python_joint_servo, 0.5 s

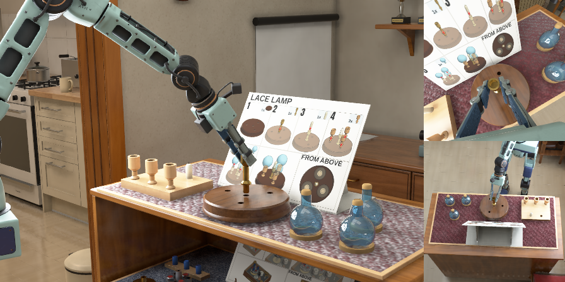R joints -17 31 -24 99 39 20 146, 697 0 159, 59 2 -81, 2 -100 0, 27. Torso joints 430. Camera -153 -1380 546, 47 86 -21, 87 -48 -2
arm.servo_j([-0.305, 0.540, -0.413, 1.723, 0.681, 0.346, 2.552])
arm.gripper.move(0.027)
torso.move(0.430)

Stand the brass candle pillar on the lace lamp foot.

arm.servo_j([-0.279, 0.556, -0.380, 1.734, 0.705, 0.316, 2.521])
arm.gripper.move(0.015)
